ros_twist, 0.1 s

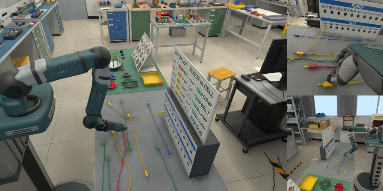R 455 107 40, 23 49 -84, 90 -43 0, 14, tips 17 26 106, 17 68 108, 7 44 74. Base. Camera 354 -718 889, 24 78 -58, 96 -29 1

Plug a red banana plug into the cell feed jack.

twist: {linear: {x: 0.036, y: 0.077, z: -0.028}, angular: {x: -0.10, y: 0.01, z: 0.19}}
gripper: {position: 0.012}
thumb: {thumb_x: 0.000, thumb_y: 0.031, thumb_z: -0.010}
index: {index_x: 0.003, index_y: -0.033, index_z: -0.009}
middle: {middle_x: 0.000, middle_y: 0.000, middle_z: 0.000}
cmd_vel: {linear: {x: 0.000, y: 0.000}, angular: {z: 0.00}}
